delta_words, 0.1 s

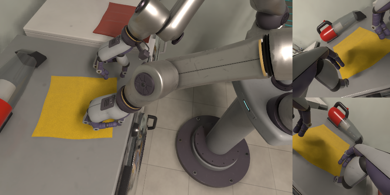R -84 522 445, 2 100 0, -100 2 -2, 39, tips 17 24 137, 25 79 138, 5 79 137, -11 30 88. L -82 523 262, 2 100 0, 100 -2 1, 40, tips 17 -23 137, 25 -79 138, 6 -80 138, -11 -30 89. Camera 574, 4 83 56, 100 -5 0

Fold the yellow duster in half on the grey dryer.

R left 7 down 19 tipright 1 open 1t500500500i500500500m500500500r500500499 L left 6 down 18 tipaway 0 open 1t500500500i500500500m500500500r500500500
